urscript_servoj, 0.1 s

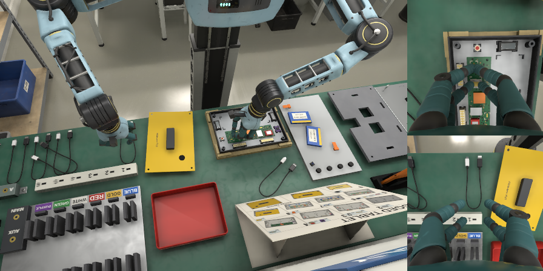R joints 73 80 -95 101 88 -83 -70, 361 -423 941, -25 -1 -97, -2 100 0, 31, tips 19 -24 131, 19 24 131, -19 24 131, -19 -24 131. L joints 72 23 -110 101 -111 52 -96, 364 -15 859, -1 -27 -96, -100 2 0, 0, tips 19 2 129, 19 -7 130, -19 -9 131, -19 13 131. Torso joints 800. Base. Camera 797 -270 1631, -49 14 -86, 20 98 5
servoj([1.2770, 1.4017, -1.6518, 1.7651, 1.5327, -1.4520, -1.2205]) # right
rq_move(183) # right
set_thumb([0.019, -0.024, 0.131]) # right
set_index([0.019, 0.024, 0.131]) # right
set_middle([-0.019, 0.024, 0.131]) # right
set_ring([-0.019, -0.024, 0.131]) # right
servoj([1.2571, 0.4083, -1.9242, 1.7692, -1.9437, 0.9051, -1.6803]) # left
rq_move(255) # left
set_thumb([0.019, 0.002, 0.129]) # left
set_index([0.019, -0.007, 0.130]) # left
set_middle([-0.019, -0.009, 0.131]) # left
set_ring([-0.019, 0.013, 0.131]) # left
set_torso([0.800])
set_base([0.000, 0.000, 0.0000])

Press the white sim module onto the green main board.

set_index([0.019, 0.023, 0.131]) # right
set_ring([-0.019, -0.023, 0.131]) # right
servoj([1.2467, 0.4052, -1.9254, 1.7606, -1.9600, 0.9011, -1.6495]) # left
rq_move(254) # left
set_thumb([0.019, -0.026, 0.108]) # left
set_index([0.019, 0.033, 0.095]) # left
set_middle([-0.019, 0.034, 0.094]) # left
set_ring([-0.019, -0.030, 0.097]) # left
